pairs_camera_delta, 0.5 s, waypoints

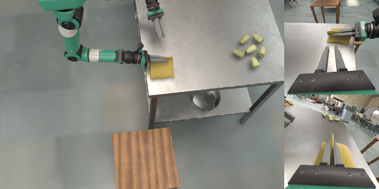R 123 -186 1661, 97 4 24, 12 80 -59, 6. L 103 -315 1670, 28 95 17, -94 30 -14, 18. Base. Camera 2316, 1 -39 -92

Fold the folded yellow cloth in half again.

R: position x=-1 y=-1 z=+0 rotation rx=+0.0 ry=-0.1 rz=+0.0 grip=+38 | L: position x=+0 y=+0 z=+0 rotation rx=+0.0 ry=+0.0 rz=-0.1 | base forward=+0 left=+0 turn_left=+0.0
